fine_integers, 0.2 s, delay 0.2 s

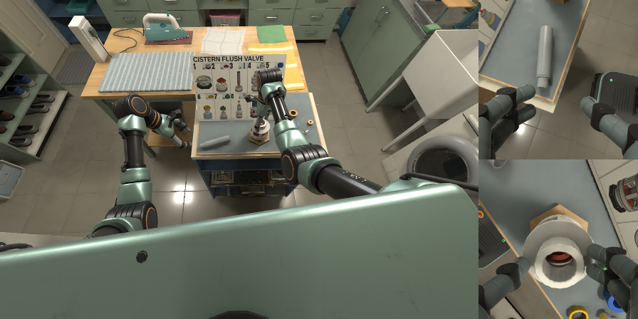R 600 -181 986, 1 0 -100, 84 -54 0, 58, tips 0 -38 146, 12 37 147, -12 37 147. L 538 137 1035, 8 -46 -88, -99 -17 0, 46, tips 0 32 146, 12 -32 147, -12 -31 147. Base. Camera 116 -9 1659, 43 -7 -90, -15 -99 0
59993,-18112,98553,-27546,-15094,-132,5824,0,-3808,14578,1152,3721,14650,-1151,3730,14654,53815,13708,103526,21276,-17896,5290,4635,0,3212,14567,1152,-3150,14698,-1151,-3117,14697,0,0,0

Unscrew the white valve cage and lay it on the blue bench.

60043,-18128,98548,-31240,-2779,-131,4775,0,-3052,14471,1151,3116,14604,-1151,3124,14608,53812,13715,103530,21280,-17901,5289,4590,0,3141,14497,1152,-3138,14705,-1152,-3107,14703,5,2,1
